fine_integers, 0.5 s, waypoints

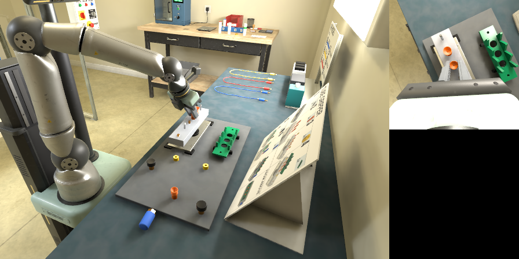R 365 296 96, 17 46 -87, 94 -35 0, 18. Camera 662 -438 529, -31 78 -54, 92 38 2
36495,29576,9552,-22851,-15949,-6029,1755

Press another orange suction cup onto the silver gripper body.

36501,29582,9860,-22901,-15996,-5906,813
